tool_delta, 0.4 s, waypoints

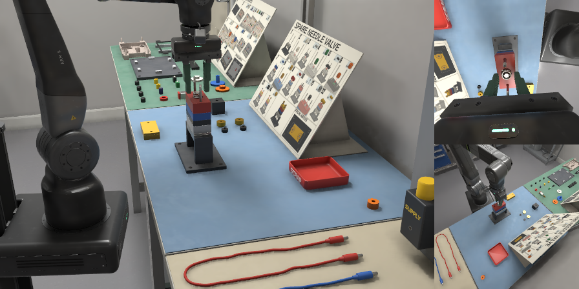R -53 410 1248, 0 100 0, -97 0 -24, 34. Base. Camera 598, -1 41 91, 100 1 0

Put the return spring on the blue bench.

R500498510 B500500500
